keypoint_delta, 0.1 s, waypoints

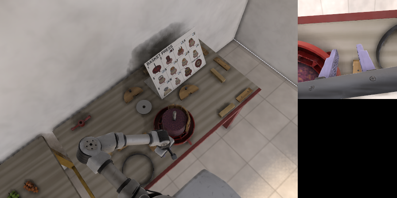R -2 1333 313, 8 99 -7, -66 0 -75, 39. Base. Camera 2147, -7 90 44, 100 8 0

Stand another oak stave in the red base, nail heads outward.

R439510534538489459531489466 B500500500
